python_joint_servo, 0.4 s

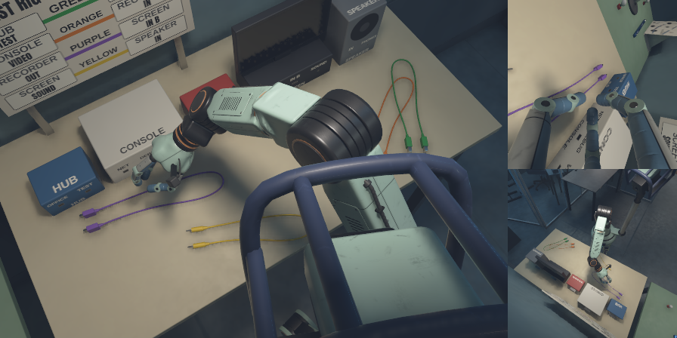R joints -5 22 104 67 46 -62, 517 218 126, 22 70 -69, 90 13 41, 18, tips 0 -20 146, 13 8 145, -13 8 145. Torso joints 230. Base. Camera 11 304 1113, 34 -26 -90, -65 -76 -2
arm.servo_j([-0.089, 0.392, 1.809, 1.162, 0.809, -1.084])
arm.gripper.move(0.018)
arm.move_thumb(0.000, -0.020, 0.146)
arm.move_index(0.013, 0.008, 0.145)
arm.move_middle(-0.013, 0.008, 0.145)
torso.move(0.230)
base.move(0.000, 0.000, 0.000)

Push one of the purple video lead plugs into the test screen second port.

arm.servo_j([-0.213, 0.575, 1.698, 1.455, 0.675, -1.133])
arm.gripper.move(0.024)
arm.move_thumb(0.000, -0.021, 0.147)
arm.move_index(0.017, 0.010, 0.147)
arm.move_middle(-0.017, 0.011, 0.147)
